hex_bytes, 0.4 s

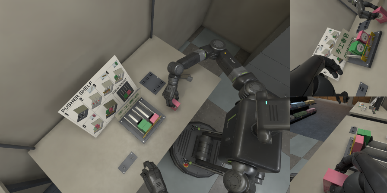R 187 918 321, 37 88 -31, -64 -1 -77, 24, tips 16 26 124, 24 65 125, 7 65 125, -10 43 56, -22 41 51. L 18 804 -57, -38 90 20, 22 30 -93, 39, tips 15 -19 124, 24 -74 125, 6 -74 125, -10 -40 66, -21 -39 60. Base. Camera 995, 0 93 37, 100 0 0

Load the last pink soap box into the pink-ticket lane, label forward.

7FA7F8818800800800E5A7EA71785C81687982380C87583180080080080080080091E6EC8317D08829018148018418008027B78018017CB801800800800800800800800800800
